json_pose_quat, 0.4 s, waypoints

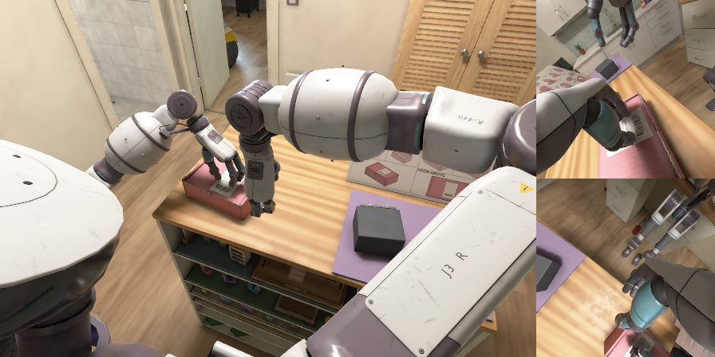R 581 -54 1099, 57 7 -82, -82 -9 -57, 49, tips 21 23 153, 30 93 155, 6 93 155. L 682 142 990, 0 -5 -100, 9 99 -5, 35, tips 22 -30 153, 30 -85 155, 6 -85 155. Base. Camera 78 -266 1649, 67 29 -68, 38 -93 -3
{"right": {"position": [0.581, -0.054, 1.099], "rotation": [0.224, -0.710, 0.637, -0.199], "gripper": 0.049, "thumb": [0.021, 0.023, 0.153], "index": [0.030, 0.093, 0.155], "middle": [0.006, 0.093, 0.155]}, "left": {"position": [0.682, 0.142, 0.990], "rotation": [0.002, 0.046, 0.999, -0.024], "gripper": 0.035, "thumb": [0.022, -0.030, 0.153], "index": [0.030, -0.085, 0.155], "middle": [0.006, -0.085, 0.155]}, "base": [0.000, 0.000, 0.000]}

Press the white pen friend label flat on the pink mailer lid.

{"right": {"position": [0.580, -0.054, 1.100], "gripper": 0.050}, "left": {"position": [0.654, 0.146, 0.984], "rotation": [0.003, 0.046, 0.999, -0.025], "thumb": [0.021, -0.031, 0.153], "index": [0.030, -0.086, 0.155], "middle": [0.006, -0.086, 0.155]}}
